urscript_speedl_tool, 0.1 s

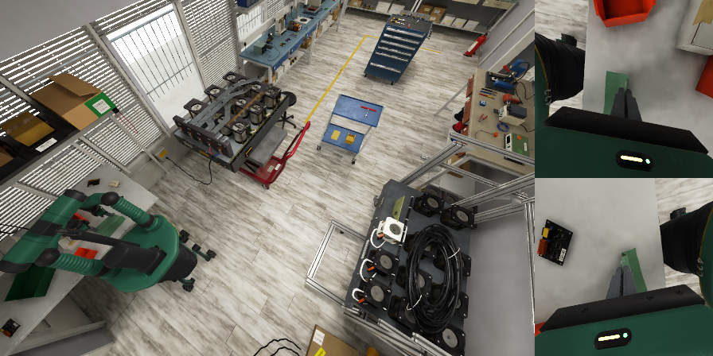R -1352 1452 449, 0 100 0, 84 -1 -54, 3. L -1432 1452 327, 1 100 0, -84 1 54, 3. Base. Camera 2426, -2 88 48, 100 2 0

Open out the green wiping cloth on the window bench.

speedl(in_tool([0.005, -0.109, 0.103, 0.00, 0.00, 0.00]), a=5) # right
rq_move(255) # right
speedl(in_tool([-0.004, 0.103, 0.100, 0.00, 0.00, 0.00]), a=5) # left
rq_move(255) # left
set_base([0.000, 0.000, 0.00])
